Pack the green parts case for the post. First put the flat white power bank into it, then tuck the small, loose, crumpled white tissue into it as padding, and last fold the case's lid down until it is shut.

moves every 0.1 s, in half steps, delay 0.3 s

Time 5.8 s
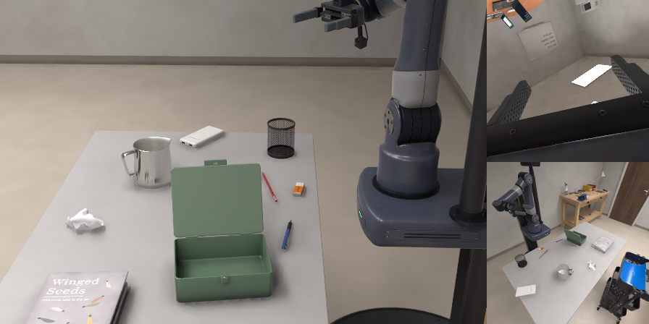C525 R540607676418507443557498418110e601566635

hold
R491510506505500496500
R479524515510500492500
R464542527517498485500
R451556535521498478500
R444564543525498476500
R443568544528500475500
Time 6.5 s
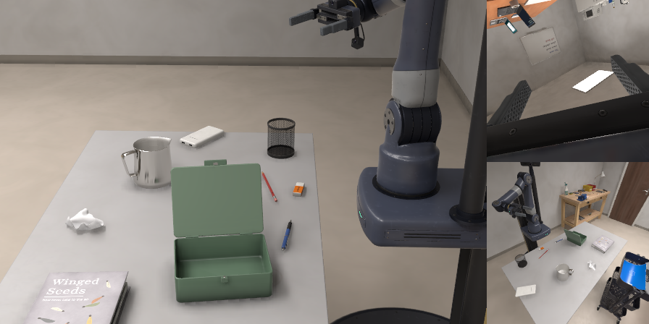C525 R537611678418513444557499418110e600566637

R443568544529500473500
R443566544529500473500
R442566546529500473500
R444566547529498473500
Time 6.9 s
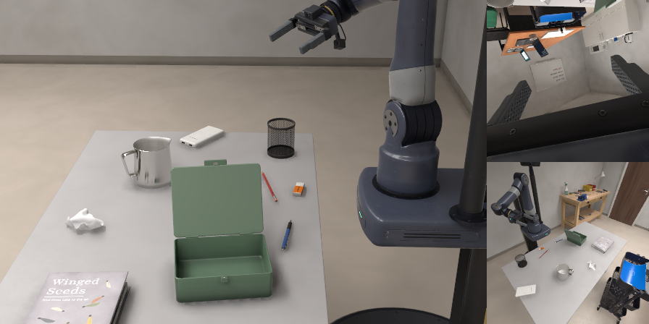C525 R523627688425541448558505419110e596567649

R447566547528498475500
R444566547529500476500
R444566547531500474500
R446564548529500473500
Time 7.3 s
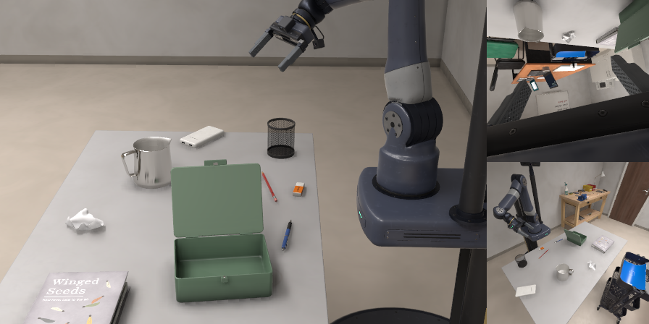C525 R511641698436565458561510422110e588569658

R446564551529500473500
R447562549529498476500
R446562548529498476500
R446562548529500473500
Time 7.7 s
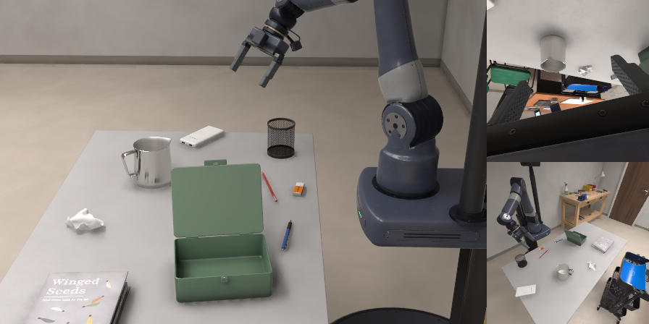C525 R498655709451583474564514425110e577573666

R447560549529500473500
R447558549529500476500
R447560549529498476500
R450558549528498475500
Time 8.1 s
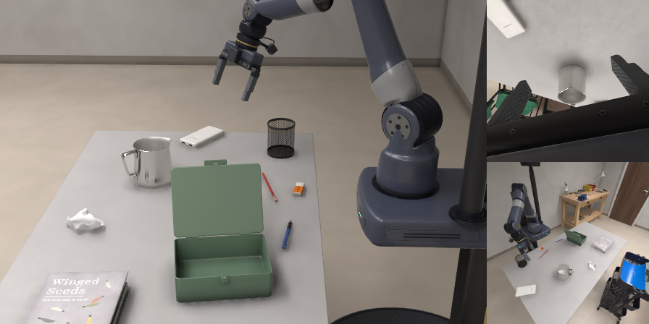C525 R486669719468594492568517429110e563581673

R449558550528500475500
R447556549528500475500
R447556549531498474500
R450554549529498476500
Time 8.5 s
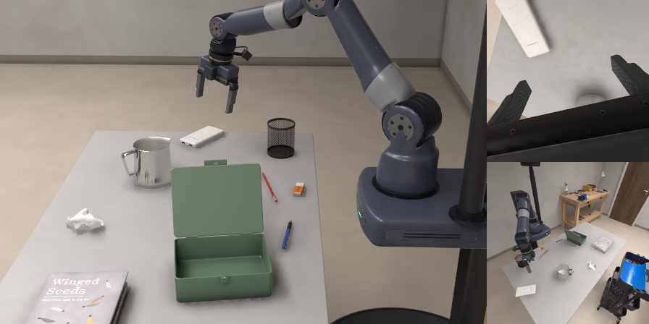C525 R475682730486598511572518433110e546594678

R457546541525500480500
R468536532520500484500
R484518518511500490500
R496504507505500496500
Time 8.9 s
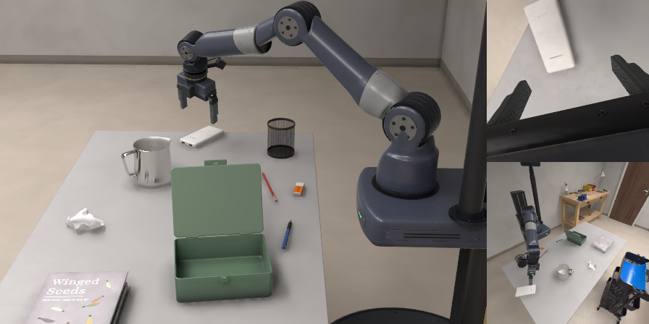C525 R463694740503595531576517437110e531615681

hold
hold
hold
hold
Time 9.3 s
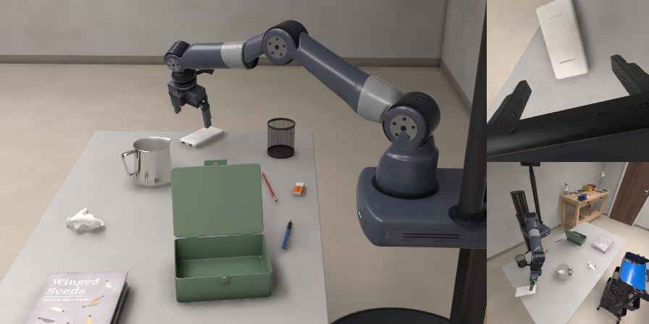C525 R461696743508593536577517438110e527622681

hold
hold
R503498499
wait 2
R503500502
R510514511497500498500
R519532522494500494500
R528552534490502489500
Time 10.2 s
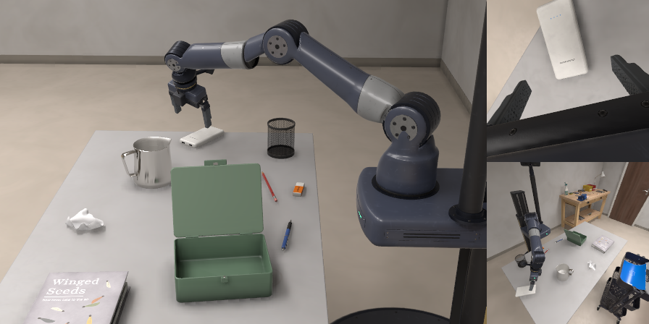C525 R461696743508593536577517438110e527621681

R533564542490502486500
R529564537490502489500
R522550526494502494500
R515538514
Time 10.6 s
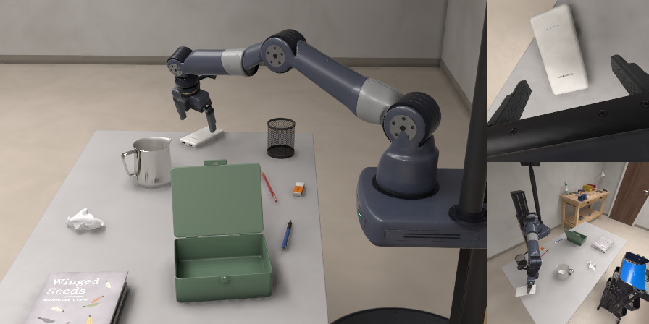C525 R465705748514594530577509437110e527628685

R510528506
R503512502
R503504499
hold
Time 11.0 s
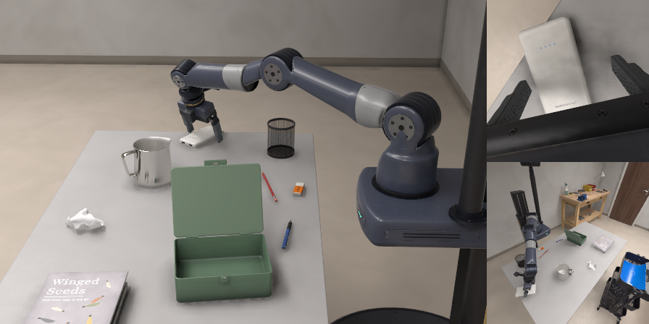C525 R469716754518595527577504436110e526643691

R501498498500500500460
R501498498500500500460
R501498498500500500460
R503496499500500500460
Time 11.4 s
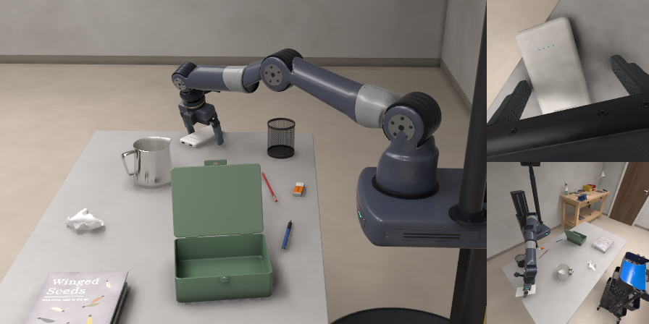C525 R469717754518595527577504436105e526643691

R503498499500500500468
hold
hold
hold
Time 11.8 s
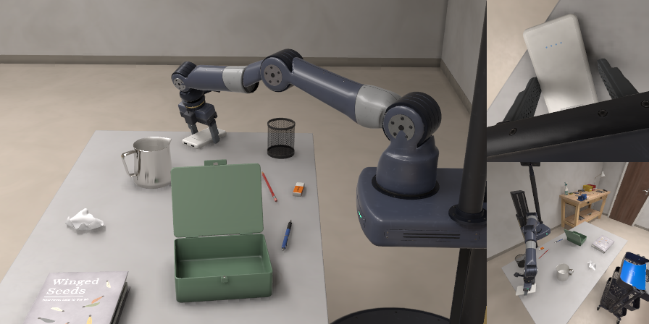C525 R469717754518595527577503436069e526643691

R501496498
R504484498
R505468496
R510450492
R516444486
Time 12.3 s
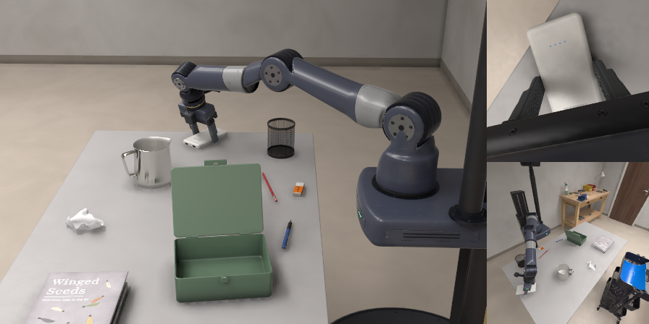C525 R469716754518595527577503436068e526642691

R516450486
R515464488
R510482492
hold
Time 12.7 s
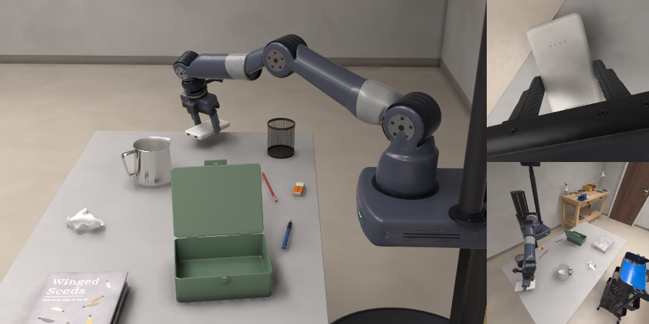C525 R472706752518595527577504436068e529630689

R501496498
hold
hold
hold
R502476485500494500500
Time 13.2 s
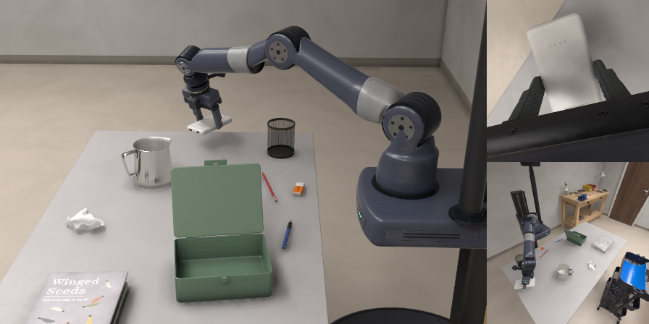C525 R473704751518595527577503436068e529627689

R503452469500490500500
R505428451500486500500
R506418438500480500500
R505414429500476500500
R505414425498474499500
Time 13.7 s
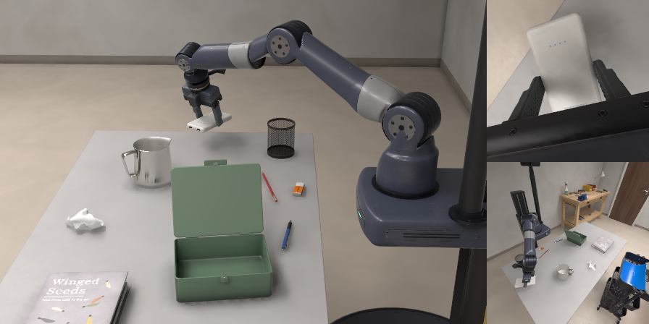C525 R473697746517595528580503440068e532616684

R507418419498472499500
R508424417500470500500
R508430413500470500500
R508434410498468499500
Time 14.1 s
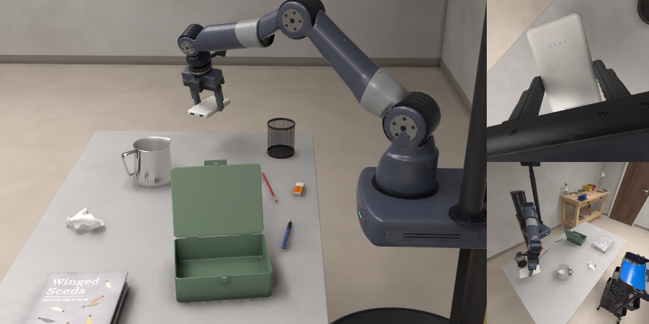C525 R474682733512595530589503454068e537602675

R507438407499466497500
R507442403499464497500
R507450400498462499500
R507456400498462499500
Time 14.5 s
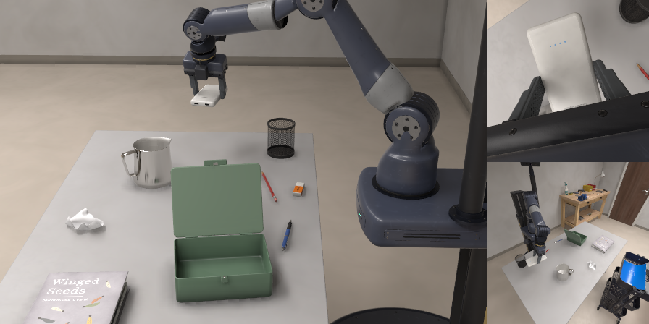C525 R476665712504594533598503479068e549584660

R508460398498462499500
R508466401500464500500
R508472401500462500500
R508476398498462499500
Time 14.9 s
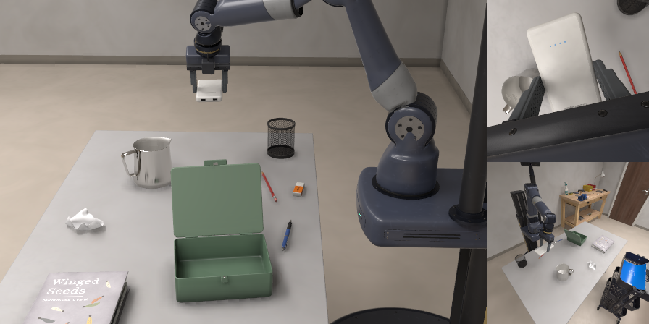C525 R477656692496594533600502504068e557578651

R507482400498462499500
R508484398498462499500
R508488398500462500500
R508492398500462500500
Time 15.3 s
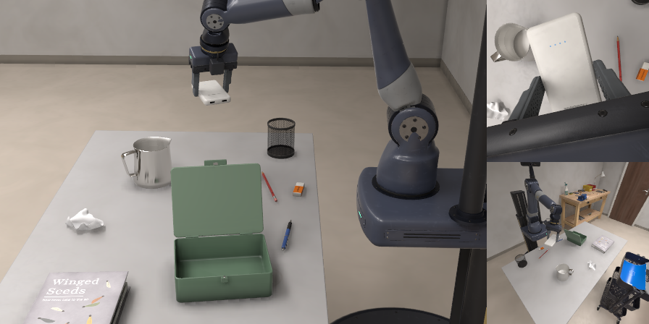C525 R479649667487594530593502536068e568572642

R509496397498462499500
R509498397498462499500
R508500394500462500500
R507504396500462500500
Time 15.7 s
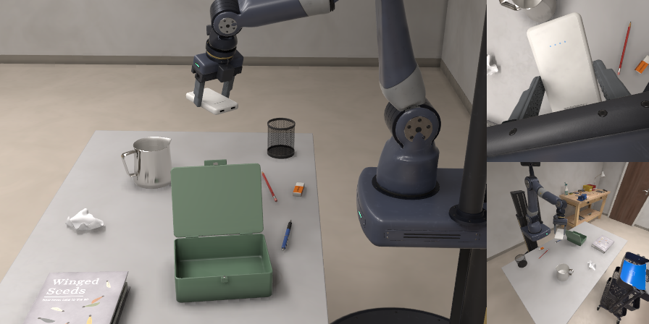C525 R481648645479594525579501561068e574570636

R509508392498462499500
R510514390498462499500
R510520390500462500500
R509526392500464500500
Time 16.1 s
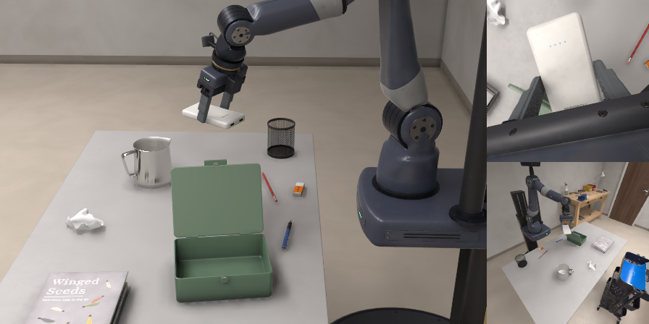C525 R483649621473594519558501581068e576570632

R508532394498466499500
R511540398498466499500
R510552402500466500500
R509564411500468500500
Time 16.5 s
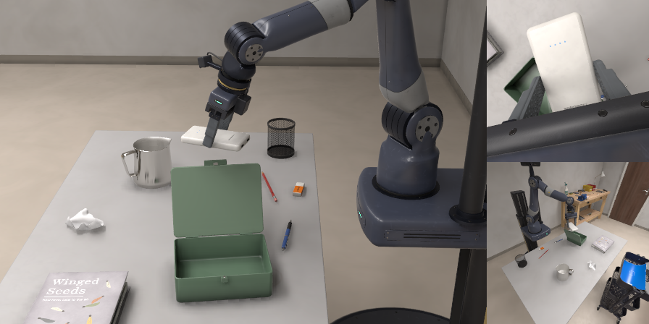C525 R485654597469594511534500594068e573571625

R508576424500472500500
R508586436498474499500
R506596454498476499500
R503600469500478500500
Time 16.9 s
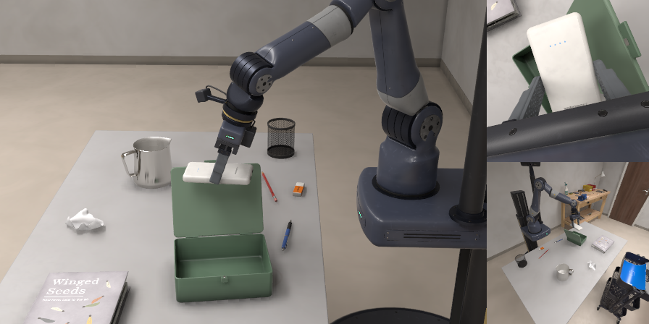C525 R487666576468595503510500600068e567575616

R502582485499484502500
R502558497499490502500
R502526501
hold
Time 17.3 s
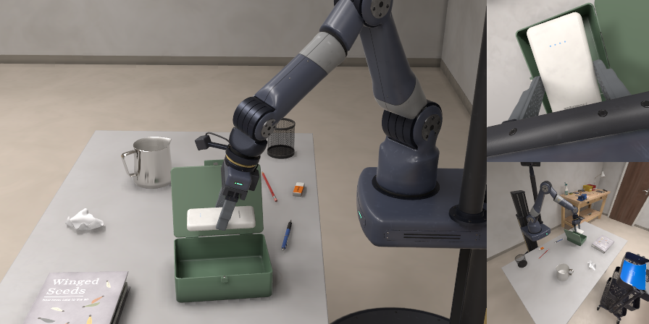C525 R488685567468595499494499600068e561580609

R501498503
hold
hold
hold
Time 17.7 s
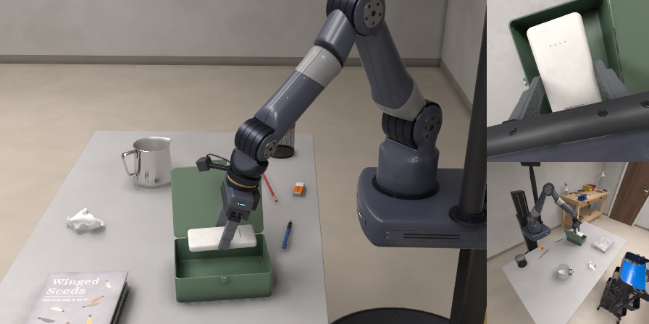C525 R488693566467594497490500599068e558583607

hold
R502496504
hold
R501498503
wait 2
R502518501
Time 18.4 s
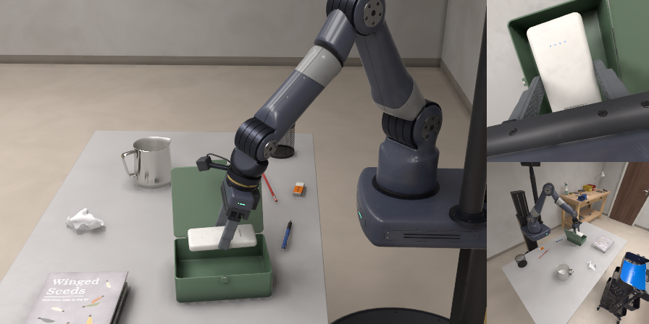C525 R488693566467594497490500599068e558583607

R502542501
R502566501
R502574501
R502566501
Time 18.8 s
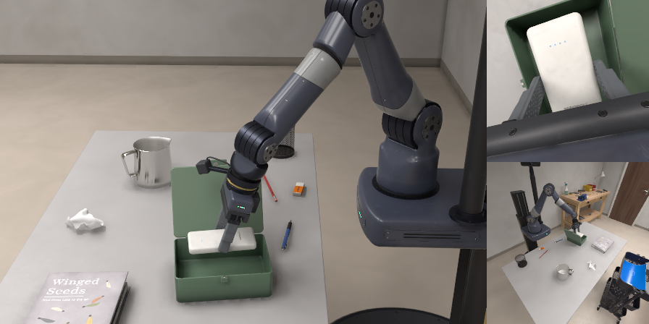C525 R487698566467594497490500599068e555585605

R502550501
R503534502
R503524502498500499514
R502512501
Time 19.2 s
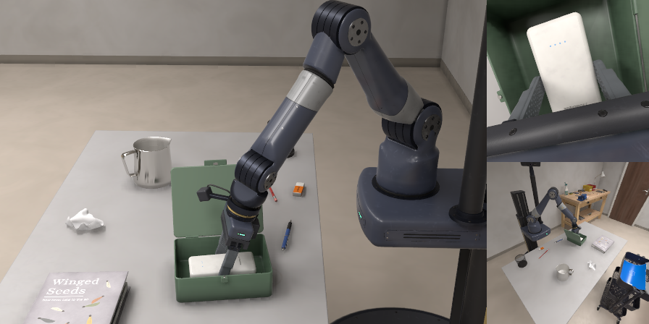C525 R487712566467594497490500599068e549592600

hold
hold
hold
hold
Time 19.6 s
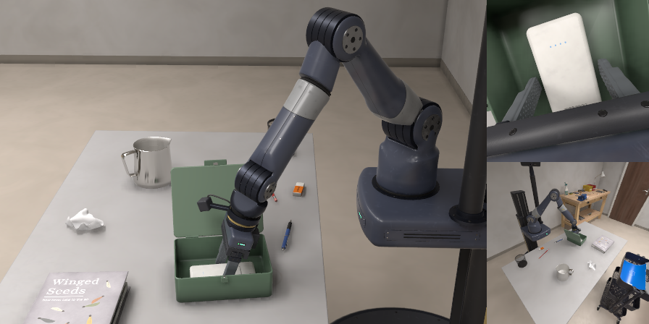C525 R487716566468595496490500599082e547594599

R501478503
R499452502
R489428498
R474416493502502501500
R451418488501502503500
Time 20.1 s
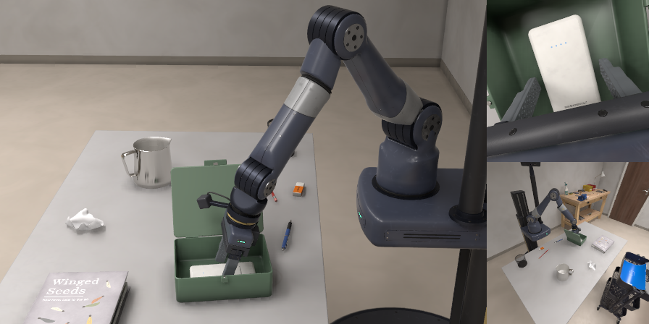C525 R487711566468595496490500599082e549592601

R430430484
R414442486500500504500
R408454491
R406464506500500504500
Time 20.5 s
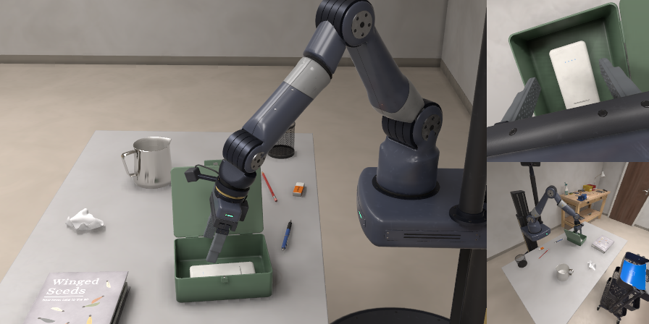C525 R477694563467594497491500600082e551589604

R403470521500500504505
R404478536498500506500
R407484545498500506509
R411488555498500506500
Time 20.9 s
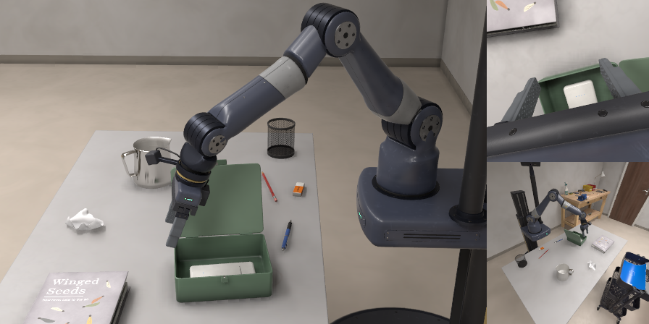C525 R456686564464593497490500600082e542595605

R414492557498500506500
R415494562500502507500
R419496564500502507500
R423500569498500506500
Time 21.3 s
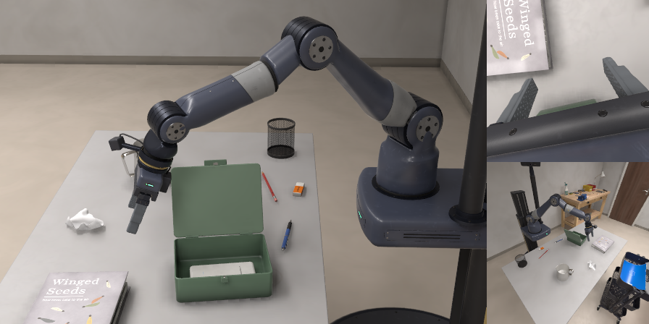C525 R439683573461592496490500600091e535601608

R427504574498500506500
R434510581
R446516584500500504500
R463524592498500506500
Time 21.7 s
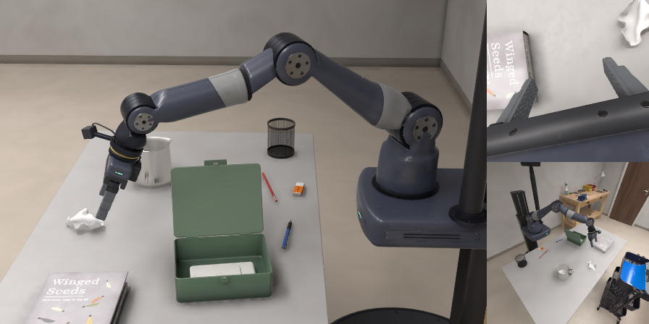C525 R418684590457590496491500600091e523614616

R479532596
R503538592500500504500
R521542582
R529534563501502503500
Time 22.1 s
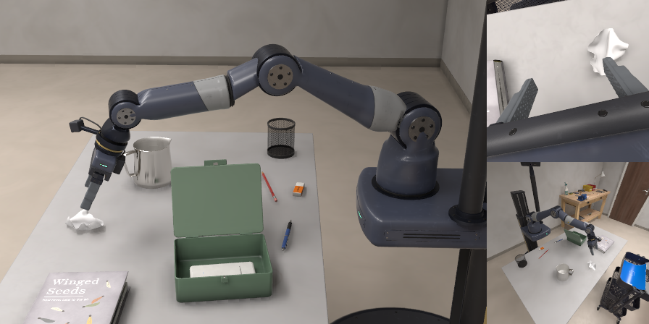C525 R409689609454589495491500600091e518620626

R525526539501502503500
R514512519
hold
hold
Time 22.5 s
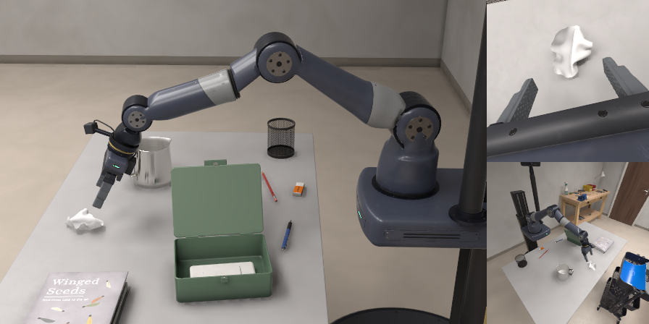C525 R413697623452588496492500600091e519615632

hold
hold
hold
R503498499
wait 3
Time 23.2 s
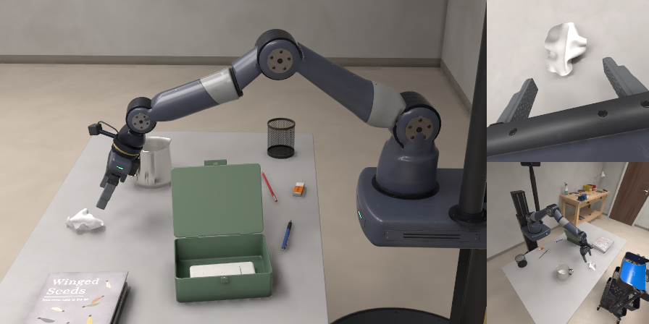C525 R414698623452588496492500600091e520614633

R490510501
R478526500
R466546497
R459556498
R463558498
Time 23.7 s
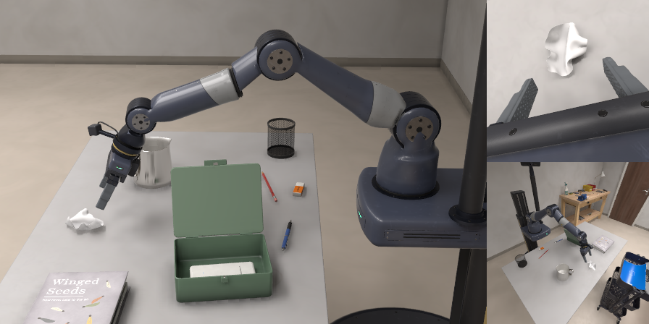C525 R412700623452588496492500600091e518618632

R474548500
R484536499
R491526499
R496512500
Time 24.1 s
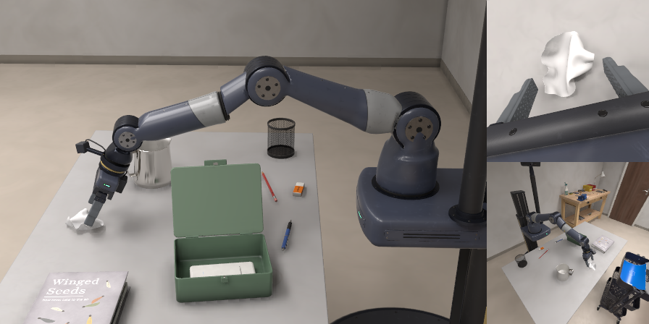C525 R404711622452588496492500600091e512635632

R499502502
R502500501500500500460
R502498501500500500460
R502498501500500500460
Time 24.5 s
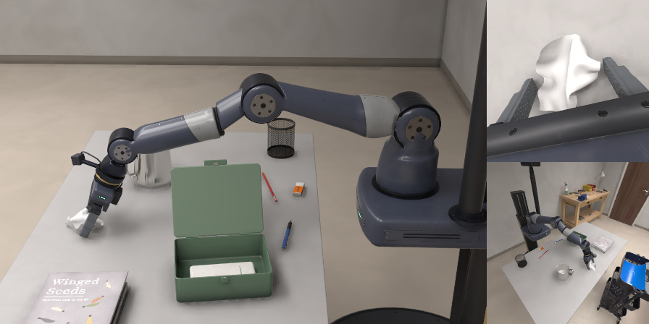C525 R402716622452588496492500600091e511640632

R501498503500500500460
R502498501500500500460
R503498502499500502490
R502498501499500502490
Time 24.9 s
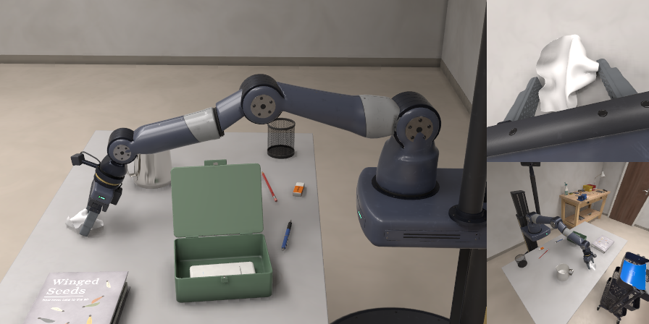C525 R402716622452588496492500600067e510641632

R502498501500500500460
R503498499500500500490
R502498501500500500490
R502498501500500500490
